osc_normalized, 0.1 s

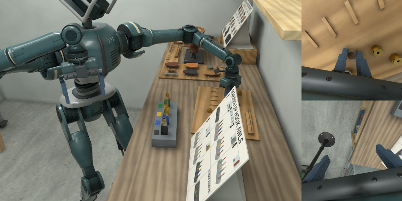R 428 -217 1115, 14 0 -99, 26 97 4, 110. L 432 553 846, 0 0 -100, 2 100 0, 22. Base. Camera 1251 -540 1565, -71 51 -48, 59 80 -2

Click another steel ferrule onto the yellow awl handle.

[0.000, 0.000, 0.000, 0.000, 0.000, 0.000, -1.00, 0.000, 0.000, 0.015, 0.000, 0.000, 0.000, 0.79, 0.000, 0.000, 0.000]
